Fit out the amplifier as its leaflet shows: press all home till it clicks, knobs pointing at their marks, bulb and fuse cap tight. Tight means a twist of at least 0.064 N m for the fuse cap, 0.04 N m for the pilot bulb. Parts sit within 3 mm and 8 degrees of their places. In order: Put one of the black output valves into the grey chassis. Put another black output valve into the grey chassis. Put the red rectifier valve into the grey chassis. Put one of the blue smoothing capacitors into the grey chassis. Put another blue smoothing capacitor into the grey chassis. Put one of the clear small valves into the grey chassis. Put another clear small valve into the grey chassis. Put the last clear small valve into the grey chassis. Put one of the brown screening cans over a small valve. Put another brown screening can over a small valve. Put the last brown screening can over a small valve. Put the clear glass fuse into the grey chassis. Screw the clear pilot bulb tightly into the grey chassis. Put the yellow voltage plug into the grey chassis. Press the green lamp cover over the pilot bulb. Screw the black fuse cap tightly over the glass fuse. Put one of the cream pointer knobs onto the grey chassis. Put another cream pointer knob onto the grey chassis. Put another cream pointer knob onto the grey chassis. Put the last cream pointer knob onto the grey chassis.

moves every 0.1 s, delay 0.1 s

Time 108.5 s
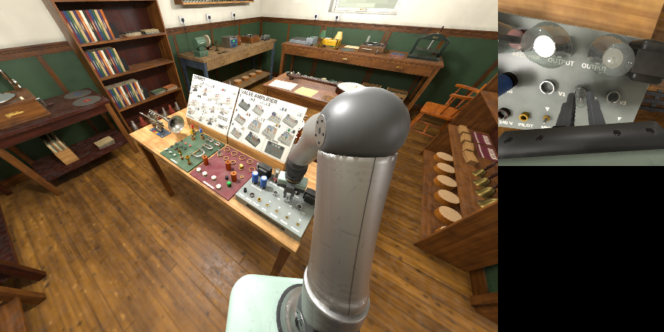C546 R545658354501600499592499462017e537530296 E505546

hold
R500506499
R500505499
R500503499
R500501499
R500499499
hold
R500498499
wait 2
R500498500500500500517
hold
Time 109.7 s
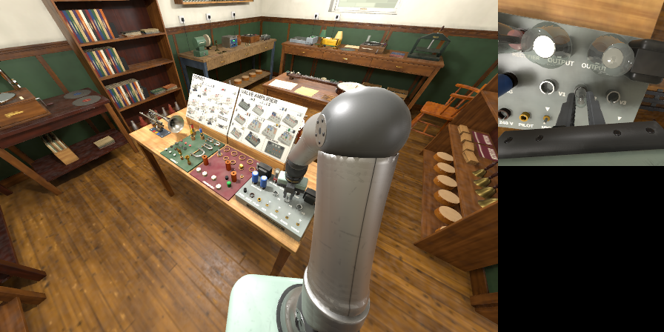C546 R545657354501600499592499462017e537530295 E505546

hold
R500500500
R500499500
R500496499
R500492500
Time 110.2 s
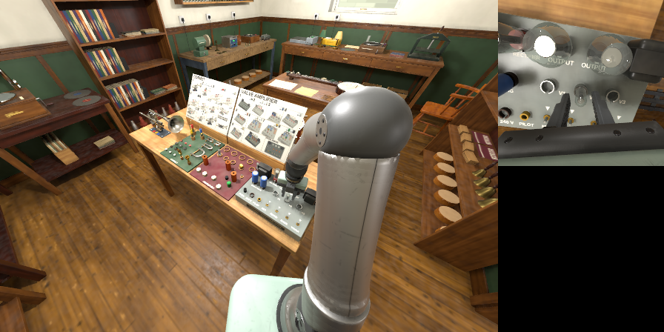C546 R545657354501600499592499462034e537530294 E505546

R500487500
R499482502500499500500
R496480505
R490482511500497501500
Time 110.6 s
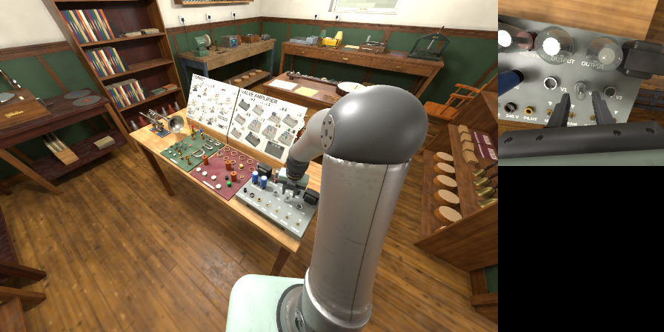C546 R545651354501600499593499462034e537528291 E505546

R484484516500495501500
R479486523500493500500
R475489529500491500500
R474493533500491500500
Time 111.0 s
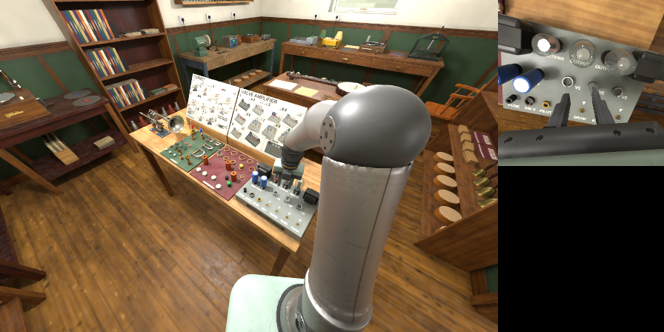C546 R539643361501600500595499469034e536528290 E505546

R476496534500491500500
R479498535500490500500
R483500538501490500500
R485501540501489500500
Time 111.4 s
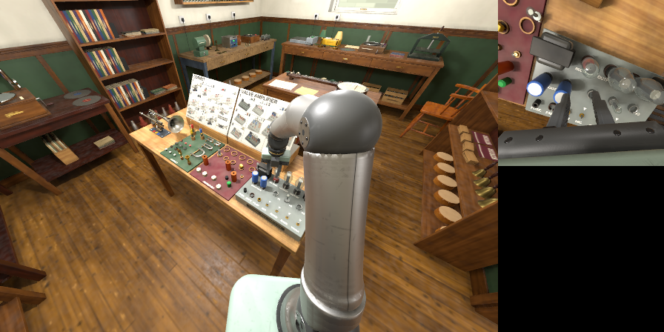C546 R528641376501600499599499483034e532533300 E505546

R486502540500489500500
R486503539500490501500
R485503540501490501500
R487506539501491500500
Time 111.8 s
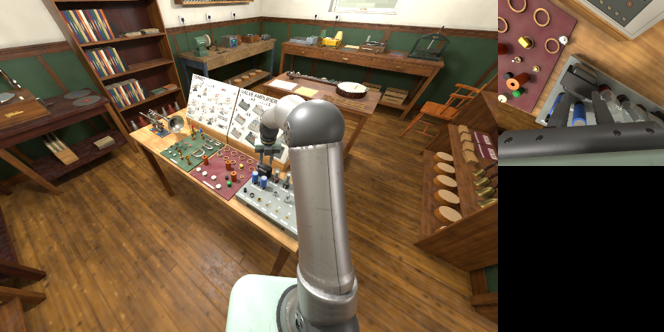C546 R521642394501600499600499499034e530542313 E505546

R488511536500492500500
R490517531500493500500
R493523525501495500500
R495525518501497500500
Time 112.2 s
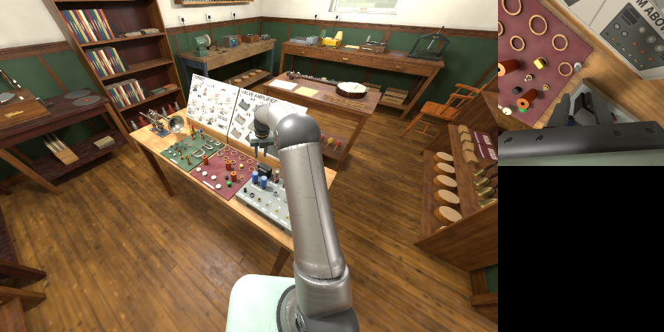C546 R516647410501600499599499512034e528556326 E505546

R497525511
R498524506
R500522502e495510506
R500520500
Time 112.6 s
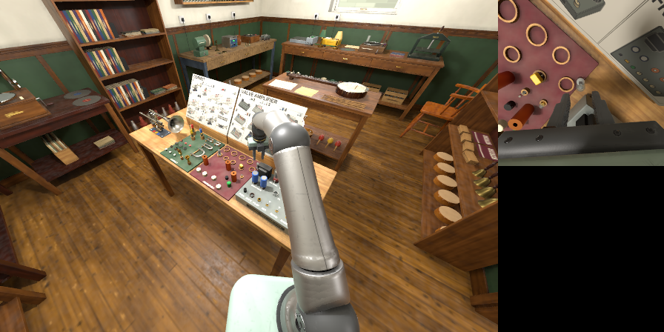C546 R514658415501600500599499515034e527565332 E505546

R499519500
R500518500
R501515500
R501511500
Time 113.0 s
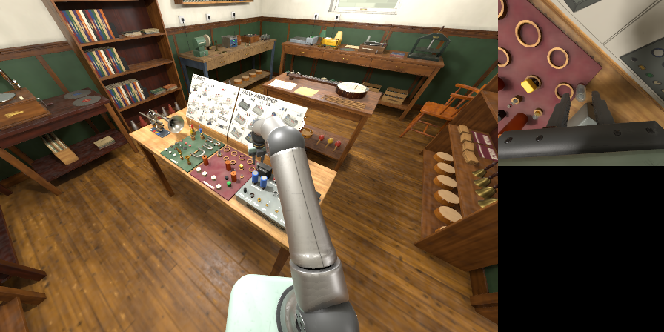C546 R514666415501600500599499515034e525568334 E505546

R500507500
R500504500
hold
hold
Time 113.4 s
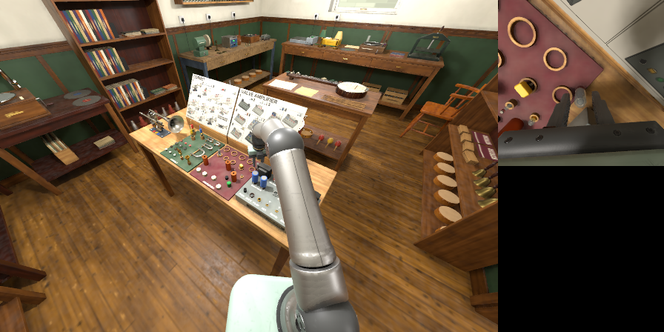C546 R514670415501600500599499515034e525570335 E505546

hold
R500499500500499500493
hold
R500500500500500500493
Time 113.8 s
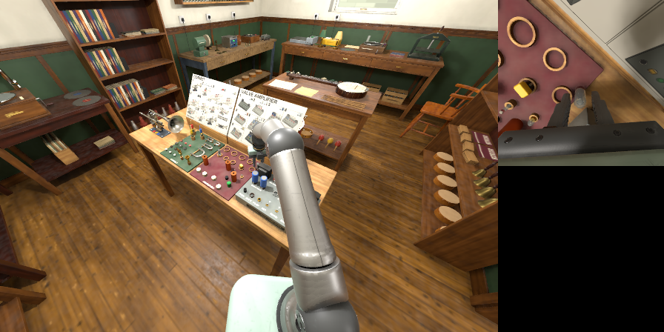C546 R514670415501600500599499515027e525570335 E505546

hold
R500500500500500500493
hold
R500500500500500500493
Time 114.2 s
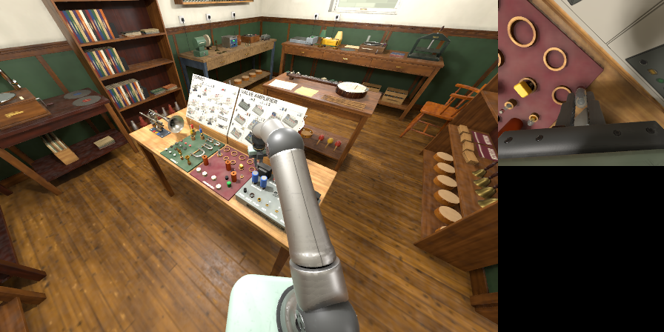C546 R514670415501600500599499515017e525570335 E505546

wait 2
R500497500
R500494500
R499488500
R499483499
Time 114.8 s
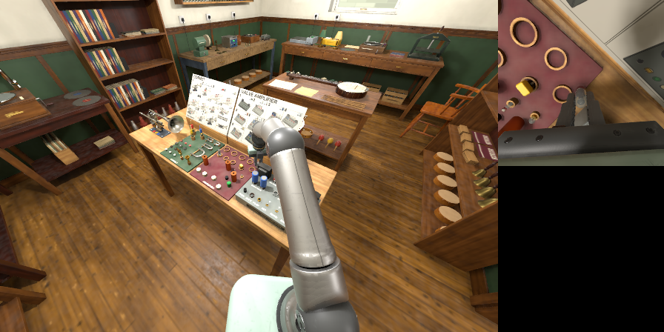C546 R514668415501600500599499515017e525569335 E505546

R499475499
R498467499
R498461498
R498460494500501499500
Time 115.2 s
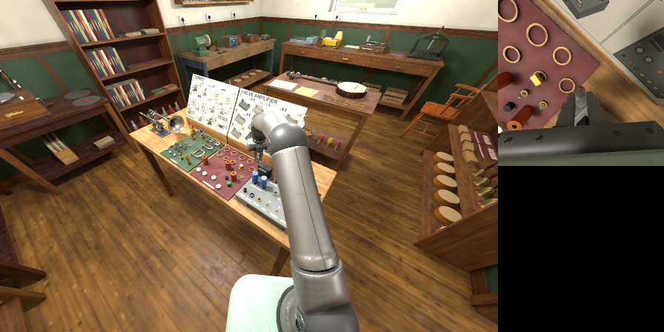C546 R513655415501600500599499515017e525564332 E505546

R498464488500502499500
R498470480500504500500
R498478471499506500500
R497484464499507500500
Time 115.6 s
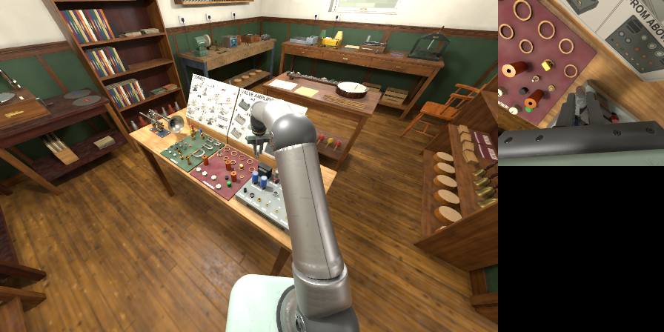C546 R513641408501600501599499511017e525554324 E505546

R497489461500507500500
R500491460500508500500
R503494460499509500500
R507497460499508500500
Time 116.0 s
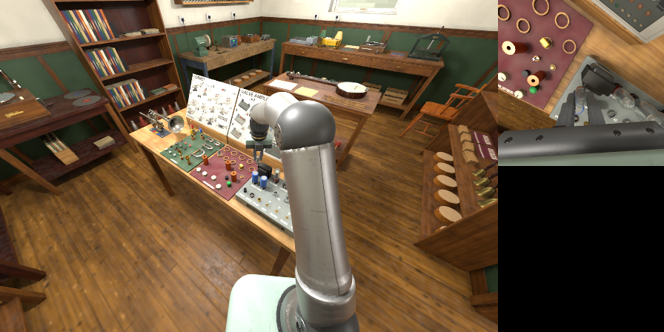C546 R512636391501600501600499499017e526541310 E505546

R512499460499508500500
R517500461500508500500
R519502462500508500500
R520503463499508500500
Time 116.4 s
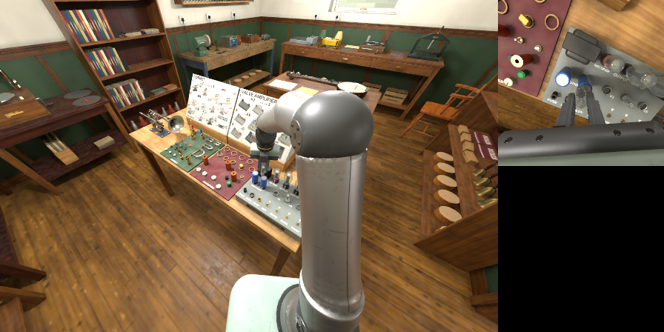C546 R518636373501600501599499487017e529532297 E505546

R523504465499508500500
R527506468500508500500
R529508470500508499500
R530510472499508499500
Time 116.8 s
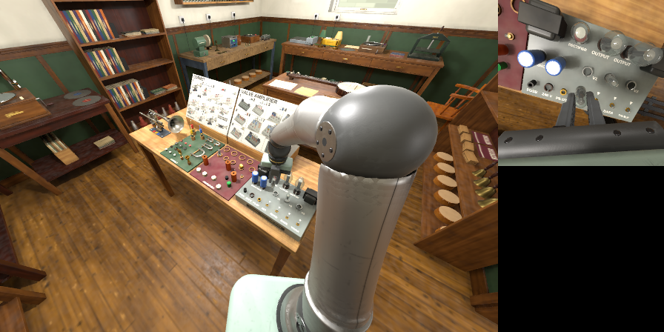C546 R529638358501600500597499474017e534526286 E505546

R530510474499508500500
R530511476500508500500
R532512481500507500500
R533514487500506500500
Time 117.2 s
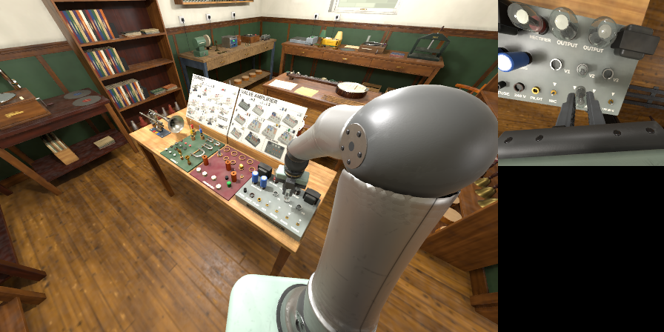C546 R543643347501600500593499462017e538524280 E505546

R530517494500504500500
R525519499500503500500
R518518502
R510514503500501499500
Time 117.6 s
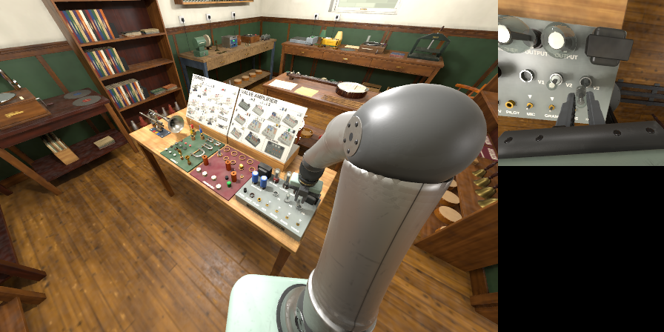C546 R555651345501600499590499457017e540525283 E505546

R504509501
R501505500
R500502500
hold
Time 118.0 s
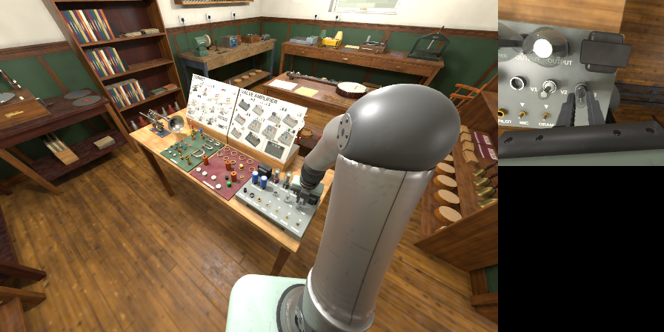C546 R557654345502600499590498457017e541527288 E505546

R500500500
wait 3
R501500499
R501501499
R501502499
R500503499
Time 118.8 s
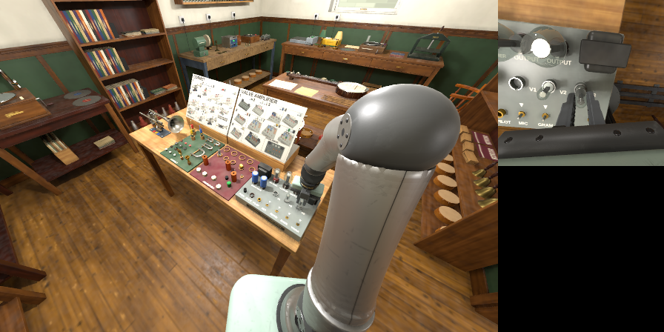C546 R557655345502600499590498457017e541527288 E505546

R500504499
R500505499
R500506499
R501506499
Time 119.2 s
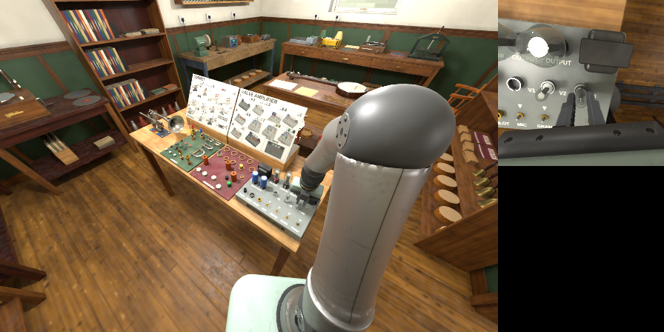C546 R557656345501600500590499457017e541527289 E505546

R501506499
R501507499
R501508499
R501507499499500500500
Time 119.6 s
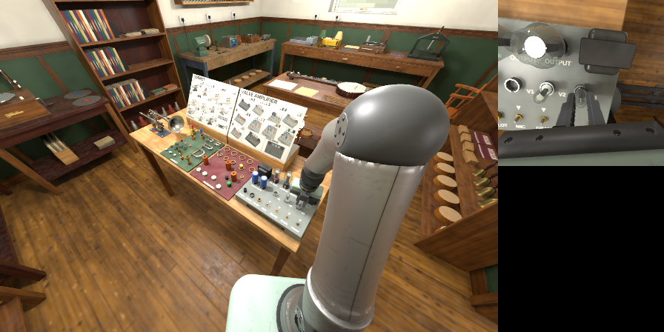C546 R557658345501600500590499457017e541528290 E505546

R500506499
hold
R501507499
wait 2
R501506499
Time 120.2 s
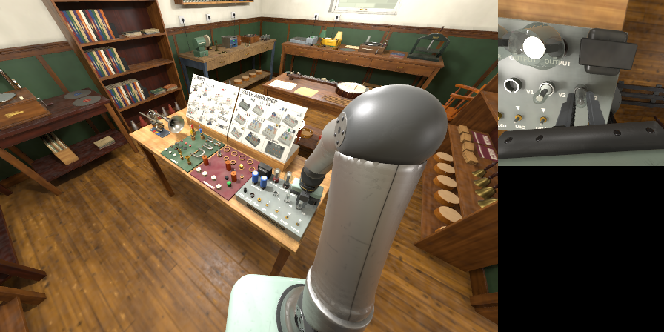C546 R557658345501600500590499457017e542528291 E505546

hold
R500504499
R500502499
R500501499
R501499498
R501498498
hold
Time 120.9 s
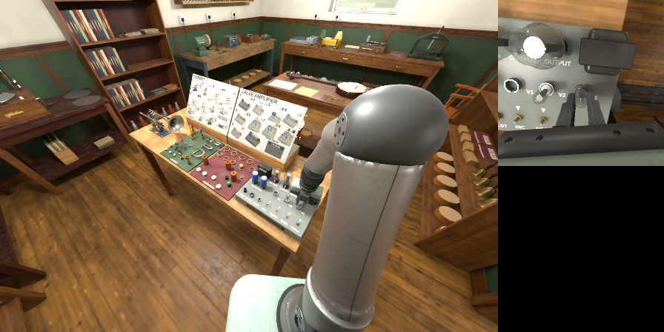C546 R557658345501600500590499457017e541528290 E505546

hold
R501497498499500499517
hold
R500498499
hold
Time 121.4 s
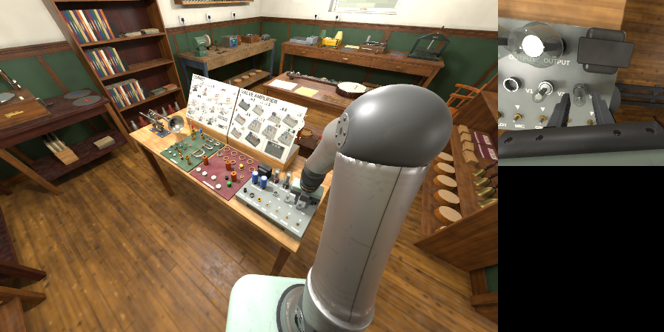C546 R558657344501600500590499456034e541527290 E505546

R500499500
R500496500
R500491500
R500485500
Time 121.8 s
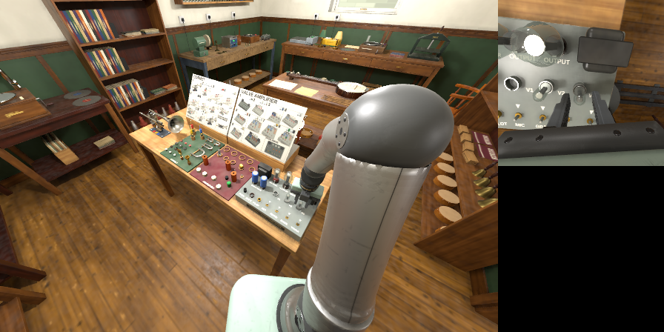C546 R557656344502600499590498457034e541527289 E505546

R497481501
R492479504501499500500
R485480509502497500500
R477481512503495499500
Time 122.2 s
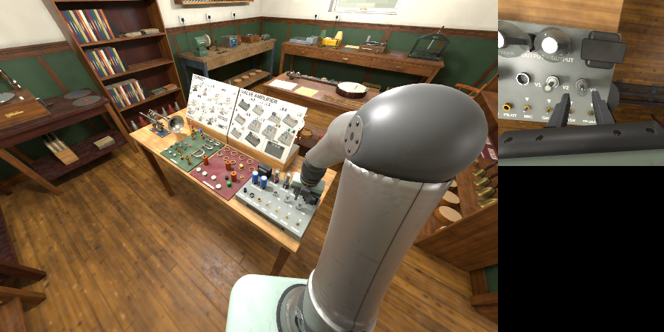C546 R556648345502600500590499457034e541525283 E505546

R470484517504494499500
R465488520505493499500
R464491524505492499500
R464494526505492499500
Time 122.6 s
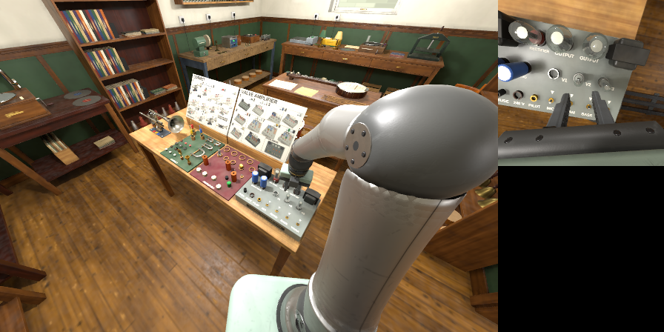C546 R543641352503600506594500465034e538524279 E505546

R466496529506492499500
R468499530506492499500
R468500532507492499500
R467501533507491499500
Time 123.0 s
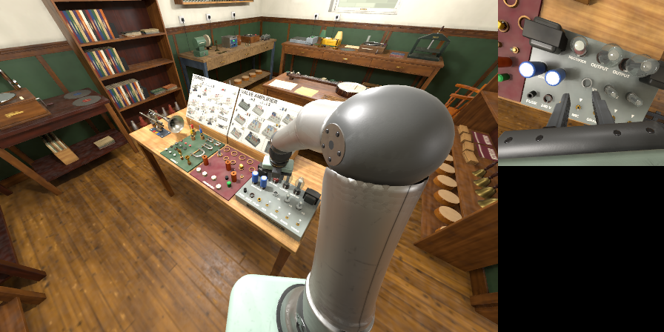C546 R528639365503599515597500477034e533526284 E505546

R468501533506491499500
R469500533506492500500
R469500532507492500500
R468501532507492499500e483511516
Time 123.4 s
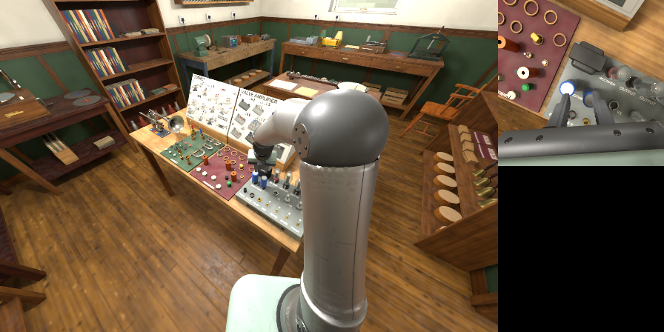C546 R514639379502597524600500490034e528530292 E505546

R468503532506492499500e482513518
R468504533506492500500e484515519
R469506533506493500500e485517521
R469508533505494500500e485519522
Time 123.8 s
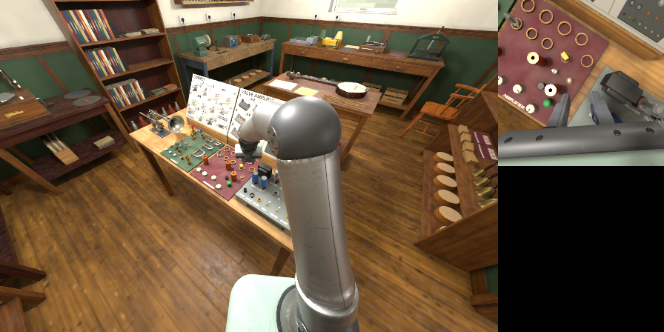C546 R499640394499594533600500503034e520536301 E505546

R468508533504495501500
R470509533504495501500
R471509532504495501500
R469509531504495501500
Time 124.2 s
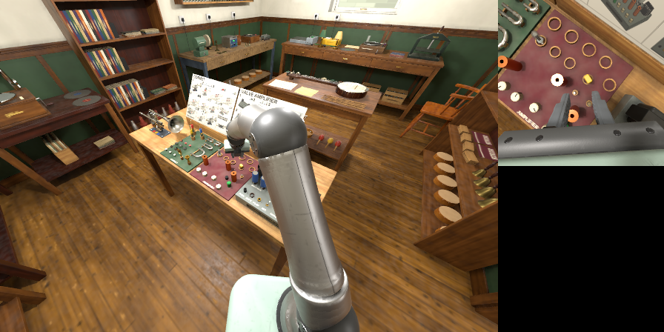C546 R485644408496592539599500511034e514545311 E505546

R469508531505495501500
R470507532505494501500
R472507532504494501500
R473509532504495501500
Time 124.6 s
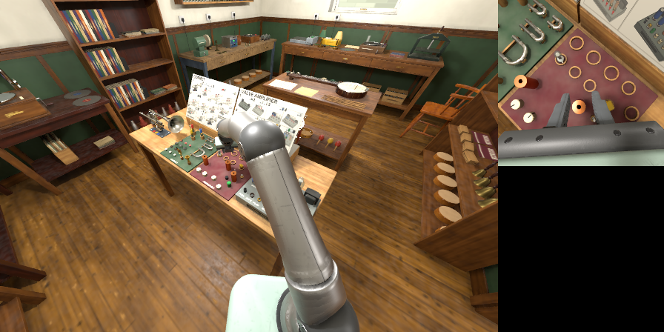C546 R471648422491589544598500519034e508557320 E505546

R474512532504496501500
R476516531503497500500
R480521528502498500500
R485524525
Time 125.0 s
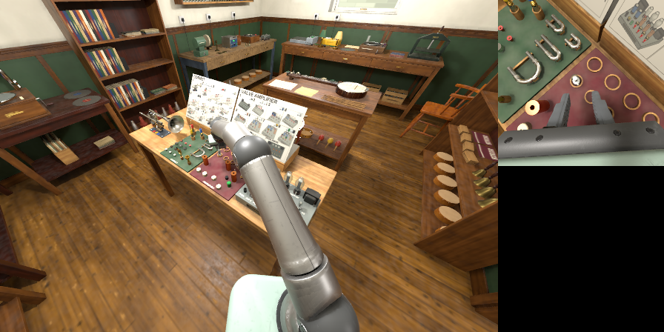C546 R460653436488587547597499525034e503574330 E505546

R491525520501499501500
R494524514
R497521508
R499518503
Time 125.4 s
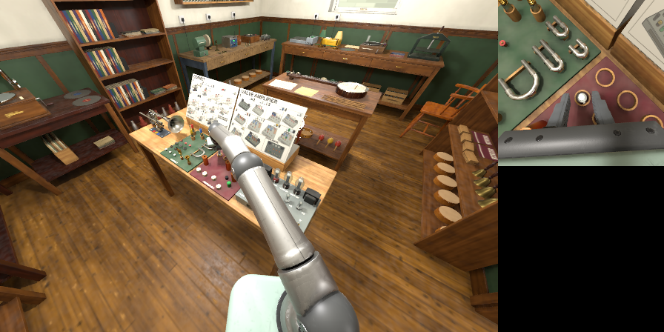C546 R455664445487587548596500527034e501594336 E505546

R501513501
R501508501
R501505501
R500502500
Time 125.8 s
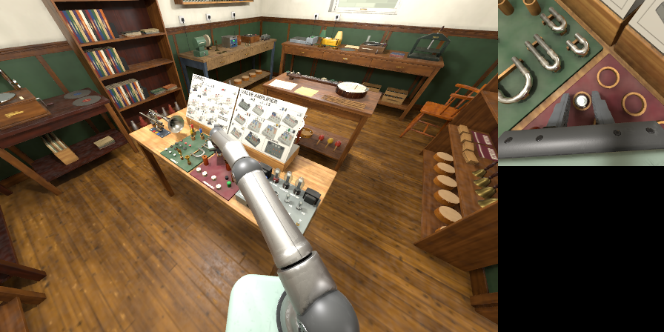C546 R455670446487587548596500527034e501599337 E505546

hold
hold
hold
R500500500500500500492
hold
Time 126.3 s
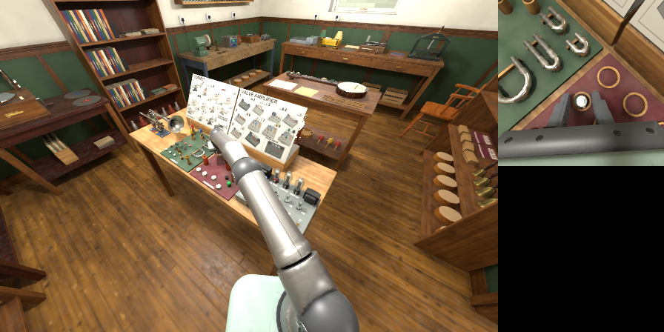C546 R455670446487587548596500527034e500599337 E505546

R500500500500500500492
hold
R500500500500500500492
hold
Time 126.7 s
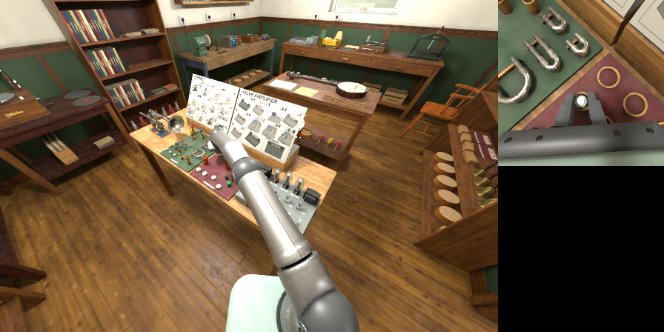C546 R455670446487587548596500527017e500599337 E505546

R500500500500500500493
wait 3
R500498500
R501495499
R501489498
R502482496500501500500
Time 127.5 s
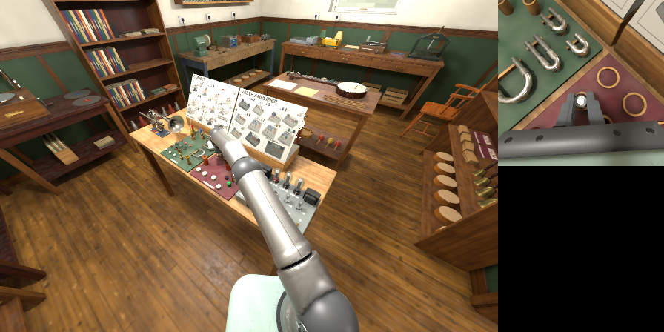C546 R455669446487587548596500527017e501598337 E505546

R504476491500503500500
R506472486500504500500
R508473480500506500500
R511478475500508500500
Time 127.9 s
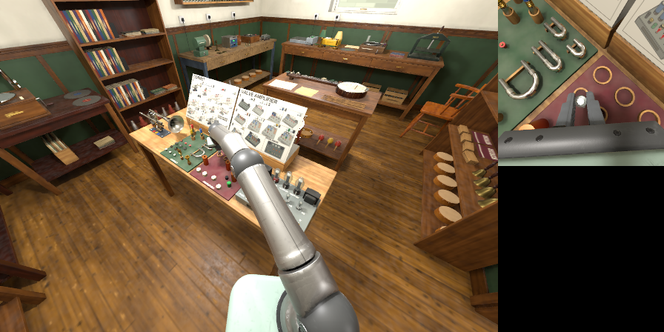C546 R456660442488586549597500524017e501585334 E505546

R514484469500510500500
R519489466499512499500
R521493463499513499500
R522495462500513500500
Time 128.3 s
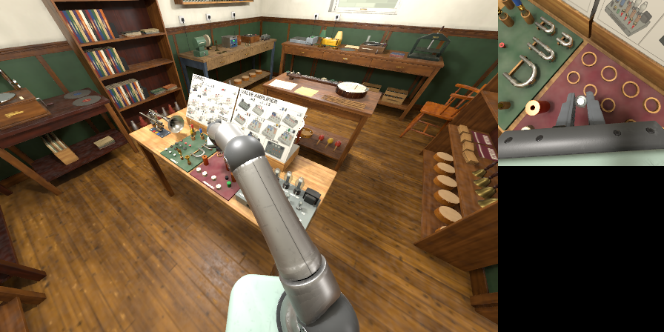C546 R463652429495586550600500509017e499566322 E505546

R522496461500513500500
R521497462499513500500
R521497463499513499500
R522496463500513499500
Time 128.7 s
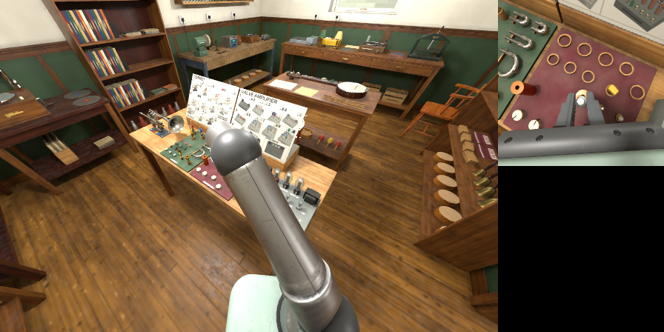C546 R473650412505586550599501489017e495553308 E505546

R521496462500513500500
R521496462499514500500
R521497462499514499500
R522497462500513499500
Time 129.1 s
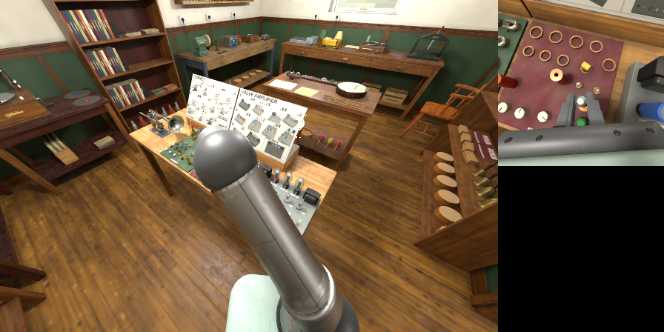C546 R483648395515586548595501469017e493545295 E505546

R525497465500513499500
R528497468500514499500
R531500470500515500500
R534501472500515500500
